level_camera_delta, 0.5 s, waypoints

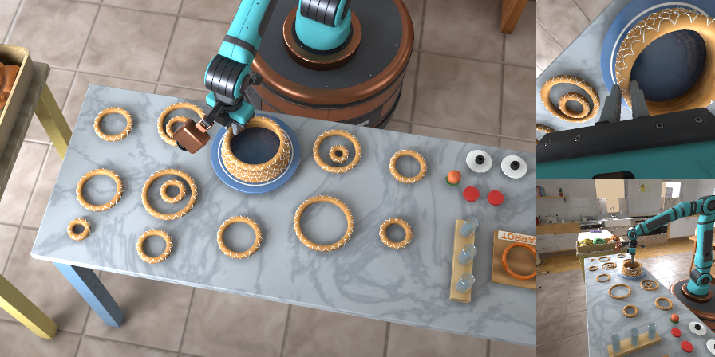R -98 1547 885, 0 100 0, 83 0 -56, 16. Camera 1620, -1 90 43, 100 1 0

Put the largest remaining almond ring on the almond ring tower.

R500504500500501500494
